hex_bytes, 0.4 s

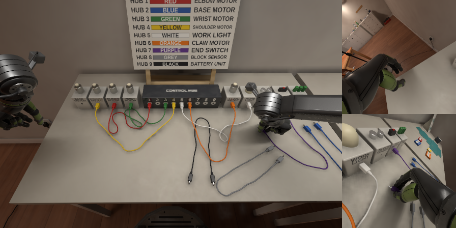R 368 534 344, -1 100 3, 96 0 26, 9, tips 15 32 125, 24 57 126, 7 57 126, -10 40 66, -21 39 59. L -427 405 287, 1 100 3, 100 -1 -1, 23, tips 15 -28 124, 23 -65 125, 6 -66 125, -10 -40 66, -22 -40 59. Base. Head 0 52. Camera 550, 0 79 62, 100 0 0

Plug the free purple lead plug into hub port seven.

800800800800800800FFF81B8E47A87EE7A67C57F27C07C58017FF7C180880C7D1800800800800800800C38800800800800800800800800800800800800800800800800800800800800
